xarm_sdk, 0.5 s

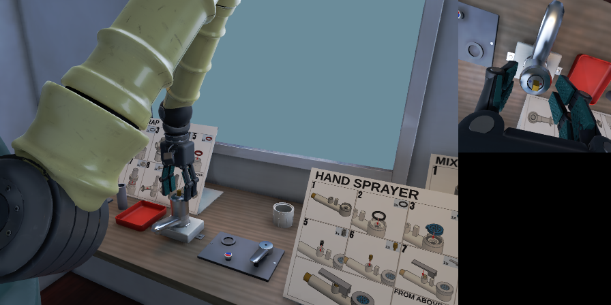R 590 -209 138, 0 0 -100, 28 96 0, 61. Base. Camera -213 -502 556, 93 17 -34, 18 -98 1
arm.set_servo_cartesian([590.4, -209.0, 137.7, 179.7, 0.1, 163.9])
arm.set_gripper_position(463)
base.move(0.0, 0.0, 0.0)

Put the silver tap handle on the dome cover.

arm.set_servo_cartesian([572.7, -284.5, 176.5, 179.9, -0.2, 164.4])
arm.set_gripper_position(427)
base.move(0.1, 0.0, 0.0)
